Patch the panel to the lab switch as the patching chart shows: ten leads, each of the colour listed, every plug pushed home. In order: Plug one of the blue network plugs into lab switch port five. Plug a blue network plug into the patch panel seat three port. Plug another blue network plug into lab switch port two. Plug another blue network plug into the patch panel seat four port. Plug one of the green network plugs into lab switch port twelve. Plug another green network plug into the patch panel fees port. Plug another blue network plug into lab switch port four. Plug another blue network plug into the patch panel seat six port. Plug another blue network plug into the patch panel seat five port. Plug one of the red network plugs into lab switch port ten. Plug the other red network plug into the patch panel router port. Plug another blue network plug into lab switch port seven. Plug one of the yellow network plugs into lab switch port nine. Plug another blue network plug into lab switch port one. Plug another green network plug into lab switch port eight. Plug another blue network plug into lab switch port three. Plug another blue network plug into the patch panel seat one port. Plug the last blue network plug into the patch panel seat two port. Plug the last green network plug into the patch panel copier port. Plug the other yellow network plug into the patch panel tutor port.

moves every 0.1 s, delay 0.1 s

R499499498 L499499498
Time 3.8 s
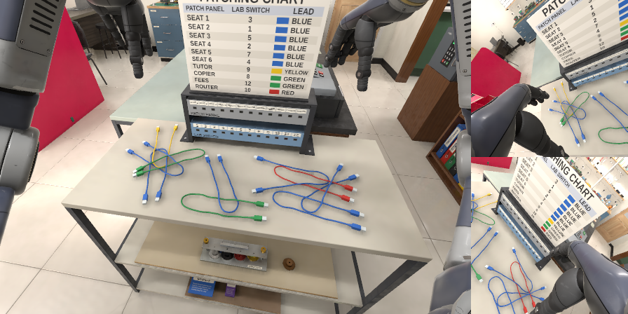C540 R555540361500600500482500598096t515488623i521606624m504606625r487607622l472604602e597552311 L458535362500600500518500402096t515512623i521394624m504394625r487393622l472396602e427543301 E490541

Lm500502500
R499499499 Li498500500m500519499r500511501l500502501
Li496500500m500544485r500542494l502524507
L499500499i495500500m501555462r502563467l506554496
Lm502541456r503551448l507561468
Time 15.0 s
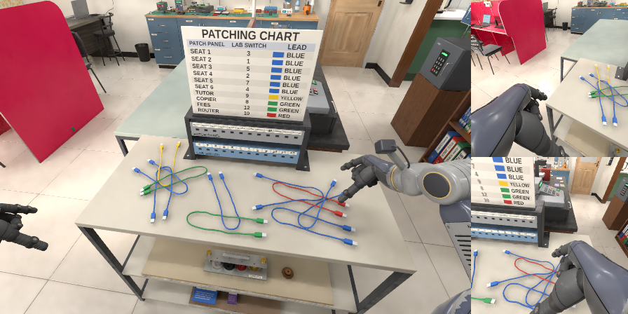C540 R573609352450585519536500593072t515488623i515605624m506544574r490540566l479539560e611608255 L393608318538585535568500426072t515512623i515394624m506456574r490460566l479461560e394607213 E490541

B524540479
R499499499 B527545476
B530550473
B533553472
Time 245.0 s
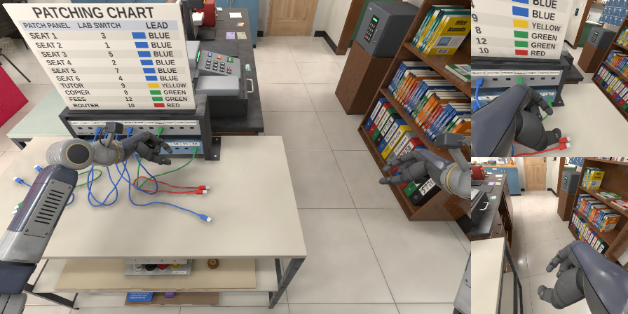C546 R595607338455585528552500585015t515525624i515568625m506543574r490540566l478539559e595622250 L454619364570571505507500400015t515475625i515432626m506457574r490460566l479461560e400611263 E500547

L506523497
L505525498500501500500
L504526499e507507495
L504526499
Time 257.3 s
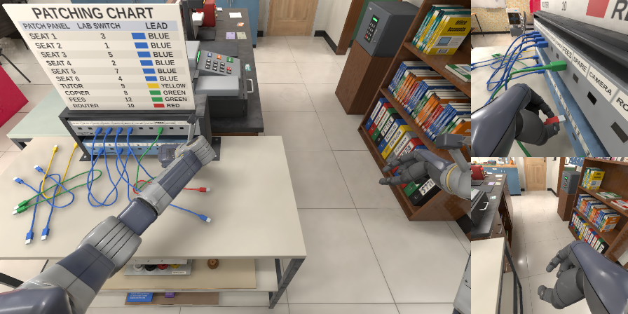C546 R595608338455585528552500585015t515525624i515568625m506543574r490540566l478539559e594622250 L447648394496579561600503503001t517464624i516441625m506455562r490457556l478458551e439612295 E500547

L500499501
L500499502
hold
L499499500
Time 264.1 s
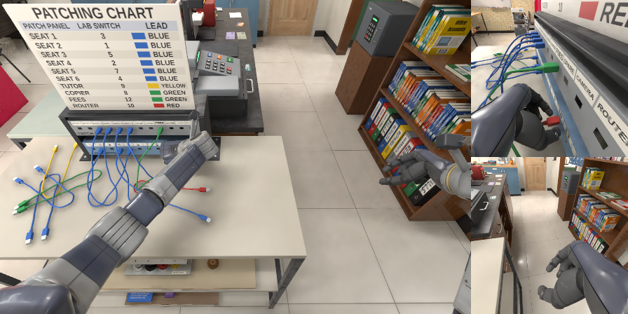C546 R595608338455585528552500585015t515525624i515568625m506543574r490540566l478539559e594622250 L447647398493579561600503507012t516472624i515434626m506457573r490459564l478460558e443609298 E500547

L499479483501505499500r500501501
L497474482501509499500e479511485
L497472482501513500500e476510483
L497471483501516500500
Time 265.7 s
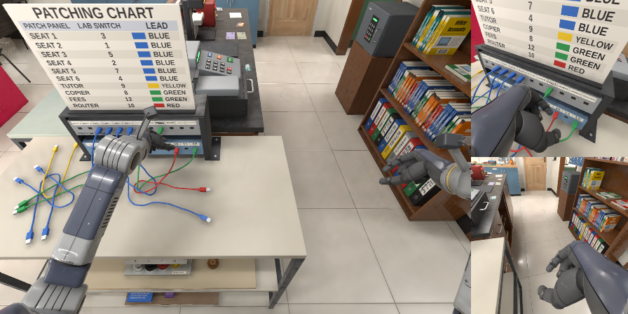C546 R595607338455585528552500585015t515525624i515568625m506543574r490540566l478539559e594622250 L450617375548575546568501426016t515475624i515432626m507457574r490460566l478460559e418621270 E500547

L504501493500518498500
L503503493500518499500e487494495
L503504493501518499500e487493497
L504504493501519498500
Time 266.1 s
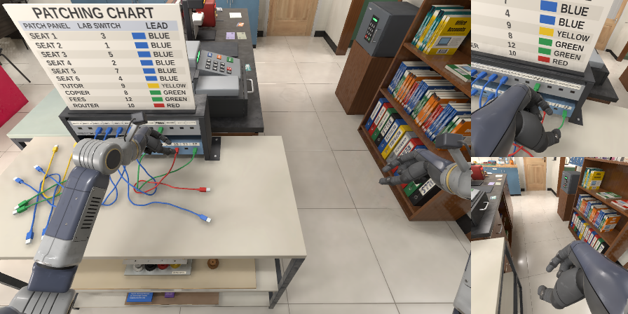C546 R595608338454585528552500585015t515525624i515568625m506543574r490540566l478539559e594622250 L453618372560573531545500411016t515475624i515432626m507457574r490460566l478460559e414620266 E500547

L504504494500519498500
L504504494500518499500
L505504494500518499500
L505505494500517499500
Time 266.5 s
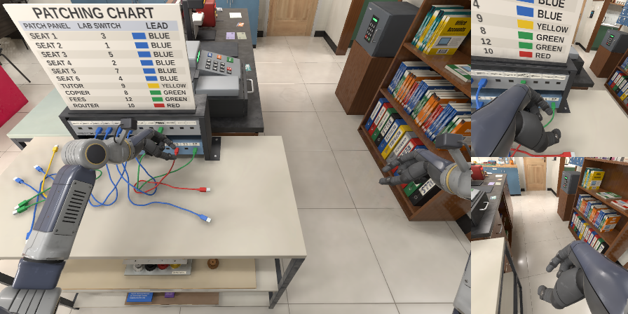C546 R595607338455585528552500585015t515525624i515568625m506543574r490540566l478539559e594622250 L455620369568572513519500402016t515475624i515432626m507457574r490460566l478460559e410617267 E500547

L505508495500514499500
L504513496500510499500
L503519496500506499500
L503523497
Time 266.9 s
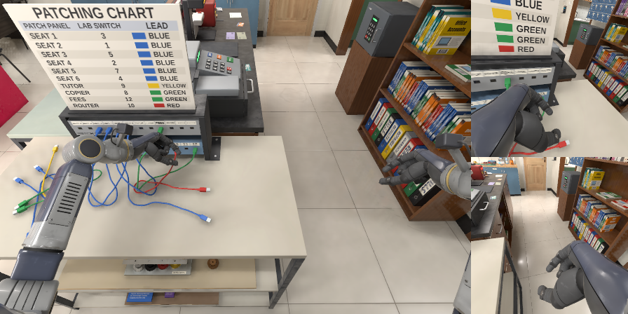C546 R595607338455585528552500585015t515525624i515568625m506543574r490540566l478539559e594622250 L457624367571571498497500400016t515475624i515432626m507457574r490460566l478460559e409616269 E500547

L503525498e505506495
L503526499
L503525499500500500500
L504525498
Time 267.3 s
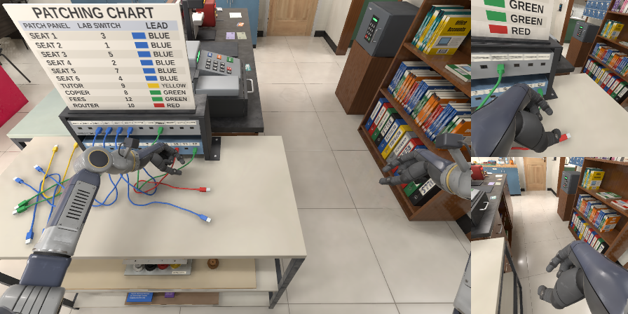C546 R595607338455585528552500585015t515525624i515568625m506543574r490540566l478539559e595622250 L458634367571570497495500400016t515475624i515432626m507457574r490460566l478460559e412619267 E500547

L503525499
L503525499
L503524499
L503523499
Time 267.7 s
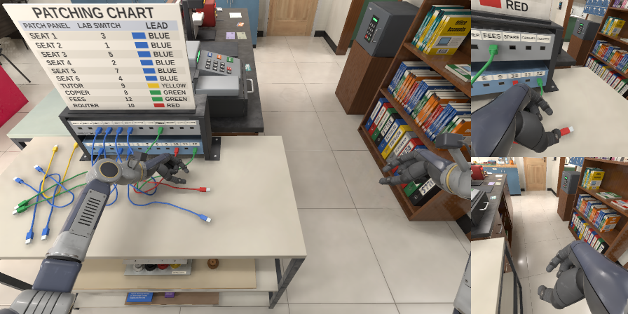C546 R595607338455585528552500585015t515525624i515568625m506543574r490540566l478539559e595622250 L460646366571570496495500400016t515475624i515432626m507457574r490460566l478460559e416622265 E500547

L503521499
L502516499
L501510500
L500505499
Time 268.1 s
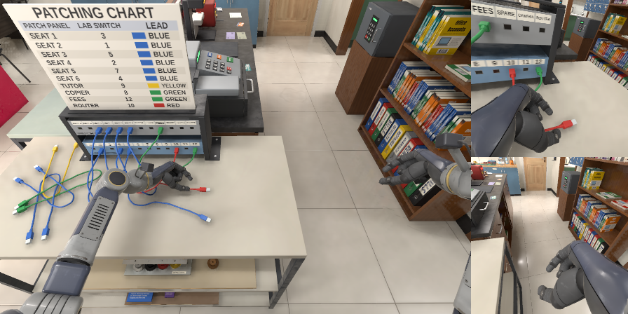C546 R595607338455585528552500585015t515525624i515568625m506543574r490540566l478539559e595622250 L461655366571570496495500400016t515475624i515432626m507457574r490460566l478460559e418623264 E500547

L500501499
hold
hold
L505501498500499500500e499499500
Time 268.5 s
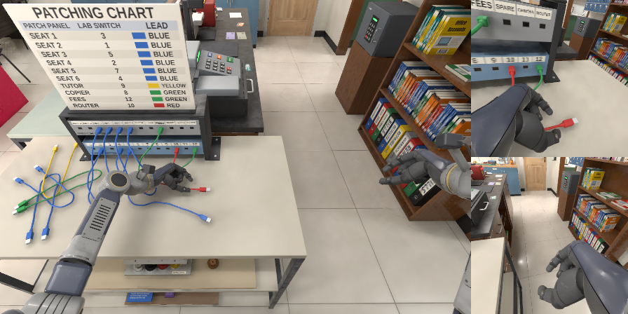C546 R595607338455585528552500585015t515525624i515568625m506543574r490540566l478539559e595622250 L461656367571570497495500400016t515475624i515432626m507457574r490460566l478460559e419623265 E500547

L511503498500498500500t500499500
L518506498500497500500
L522509497500496500500i500502500
L518511497500496501500t500499500i500501500
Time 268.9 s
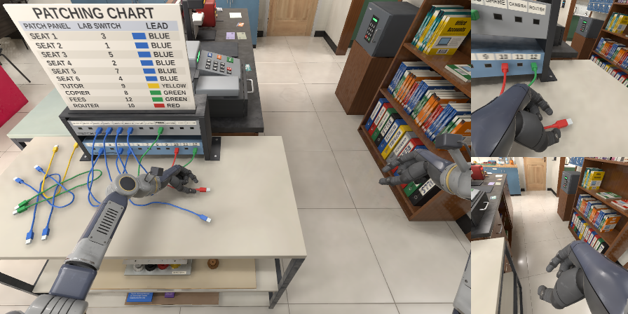C546 R595608338455585528552500585015t515525624i515568625m506543574r490540566l478539559e594623250 L466658366571570498498500400015t515474624i515432626m507457574r490460566l478460559e420624263 E500547

L511511498t500496500i500505500
L505510499t500496500i500506500
L501507499t500496500i500506500
L500503499t500496500i501507500
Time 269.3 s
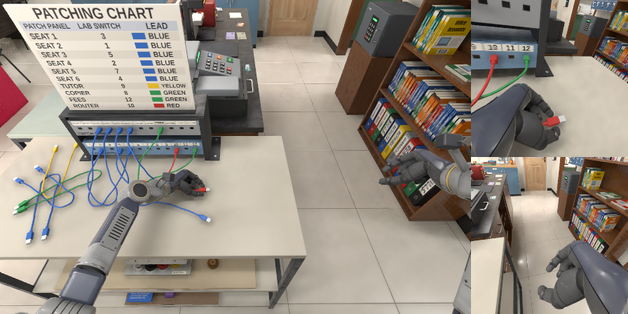C546 R595608338455585528552500585015t515525624i515568625m506543574r490540566l478539559e594623250 L472663366570571501501500400009t515471624i515437626m507457574r490460566l478460559e423626262 E500547

Li501507500
L500503498t499496500i501508499
Lt499500500i500505499
Lt500488497i502514495m500500499r500500499l501500499
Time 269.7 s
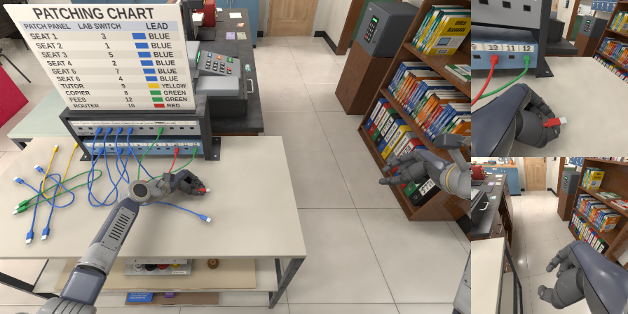C546 R595608338455585528552500585015t515525624i515568625m506543574r490540566l478539559e594623250 L472663366571571501502500400004t516468625i516442626m506457574r490460566l478460559e424626263 E500547

Lt501477492i504524490m500500497r500500497l501500498
L500502498t502470487i506530484l501500497
L500499498m500500497r500500497
L500495499500500500500m500500497r500500497l500500498
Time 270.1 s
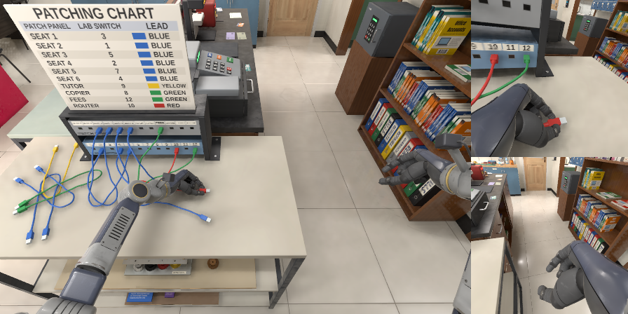C546 R595608338455585528552500585015t515525624i515568625m506543574r490540566l478539559e594623250 L472664366570571501501500400002t517467624i516445626m507457571r490460563l479460557e424626262 E500547

L500491499t502474490i505526488m500500497r500500497l500500498
L499488499t500482494i503519492m500500497r500500497l500500498
L499488499t500486496i503515495m500500497r500500497l500499498
L499492499m500500497l500499498
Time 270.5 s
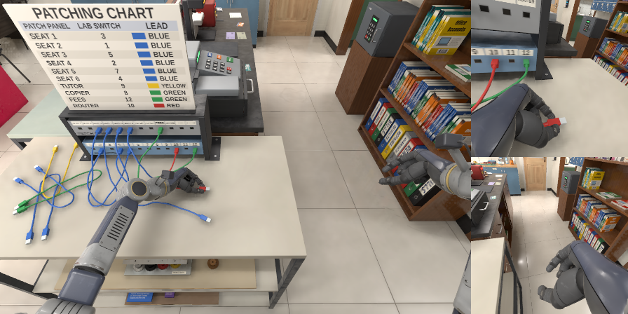C546 R595608338455585528552500585015t515525624i515568625m506543574r490540566l478539559e594622250 L472660366570571501502500400002t516467624i516444626m507456567r490460560l479460554e423626262 E500547

Lm500500497r500499498l500499498
Li502516494m500500497l500499498
hold
Li501516494m500499499r499499499l500499499
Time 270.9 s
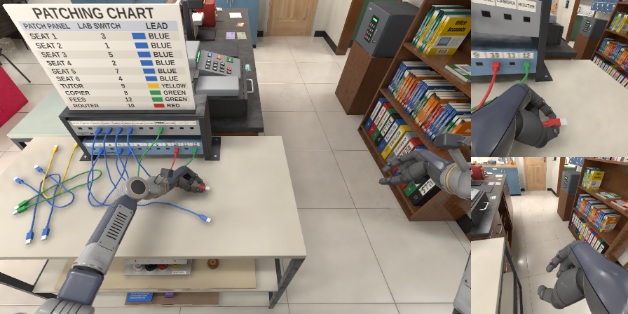C546 R595608338455585528552500585015t515525624i515568625m506543574r490540566l478539559e594622250 L472659366570571501502500400003t515468625i518444626m507456564r491459558l478459552e423626262 E500547

hold
L499499499
L498494499500498500500t502484495r500499499
L497487499500496500500
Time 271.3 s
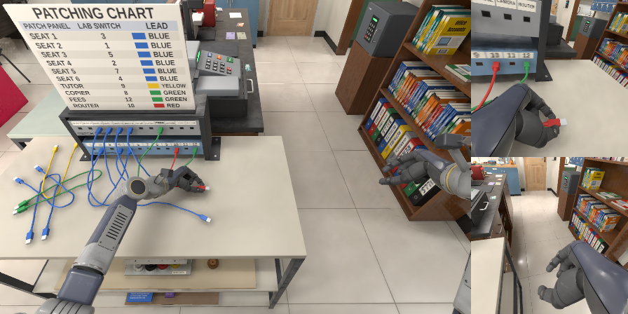C546 R595608338455585528552500585015t515525624i515568625m506543574r490540566l478539559e594622250 L471658366570571501502500400003t515468625i517444626m507455563r490459557l478458551e423626262 E500547

L497478498500492500500e498501494
L495470497499488500500e500502492
L494466497499485500500t502483495i503518493r500499500
L493467498498484500500t502480493i503521491
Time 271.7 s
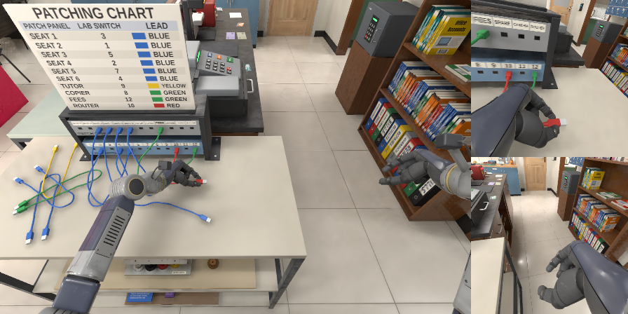C546 R595608338455585528552500585015t515525624i515568625m506543574r490540566l478539559e594623250 L470648366569571511516499401003t515468625i517444626m507455563r490458556l478458551e423627259 E500547

L494471500498483500500t502477492i502523490
L496475502499482500500t504475491i501526488
L498479502499482500500t506472489i504528486
L499482503498482500500t506474490i504526487
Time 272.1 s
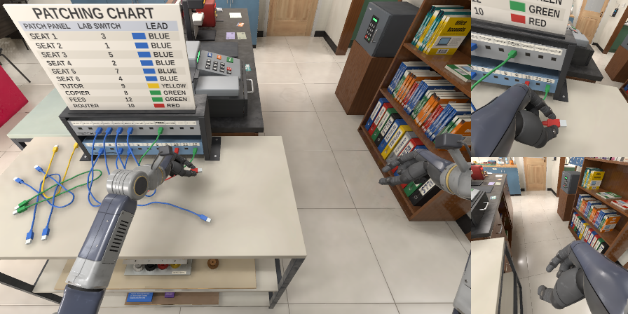C546 R595608338455585528552500585015t515525624i515568625m506543574r490540566l478539559e594623250 L467636367564572527542497409002t513467624i517445626m507455563r490457556l478458551e427629257 E500547

L499485505498482500500t506472489i505528486
L499488506499482500500t505479493i504520491m500499499r500499499
L499491507499481500500t504484495i502515494
L499492508499481500500
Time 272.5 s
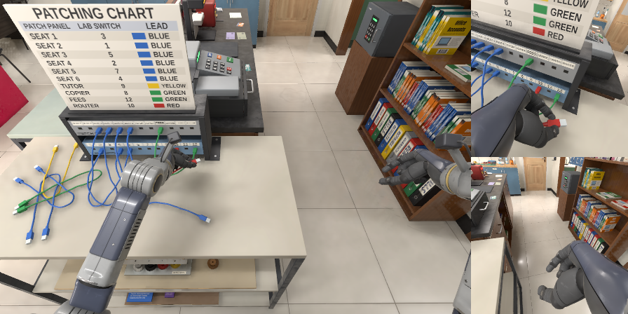C546 R595608338455585528552500585015t515525624i515568625m506543574r490540566l478539559e594622250 L466630370555573542565495424003t514468625i516445626m507455563r490457556l478458551e430629262 E500547

L498493508499482500500e500493523
L499492508499482500500e501491525
L499491508498482499500
L499490508499482499500
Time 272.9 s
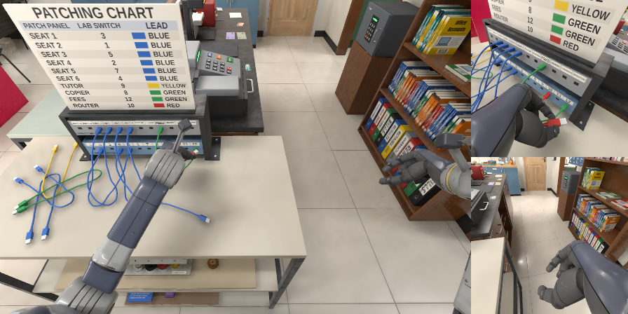C546 R595607338455585528553500585015t515525624i515568625m506543574r490540566l478539559e594623250 L466627375541573554583493445003t515468625i516444626m507454562r490456556l478458551e431626271 E500547

L498489507499482500500
L498488507499482499500
L499488508499482499500
L499489508499482499500
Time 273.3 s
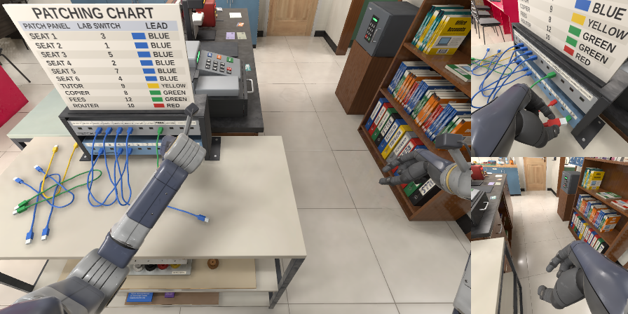C546 R595608338455585528553500585015t515525624i515568625m506543574r490540566l478539559e594622250 L464622379527574562595491470003t515468625i516444626m507454562r490456556l478458551e434621282 E500547

L499489508499482499500t501485495i503516494
L500490508499482499500
L501495510499483499500e516480524
L500502513499483499500
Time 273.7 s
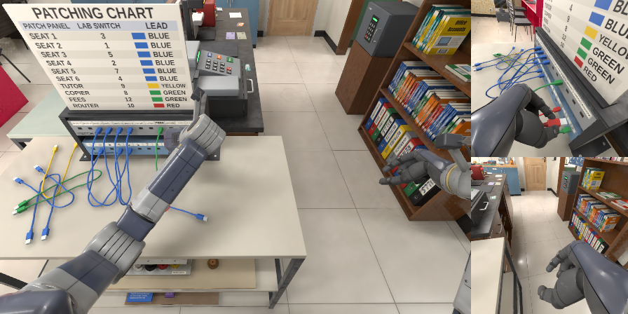C546 R595608338455585528553500585015t515525624i515568625m506543574r490540566l478539559e594623250 L464618383510574566599490497004t514468624i516444626m507454562r490456556l478458551e441614293 E500547

L500508516499486499500
L501511517499490499500
L500509514500494500500
L499505509500497500500t503481494i503519492
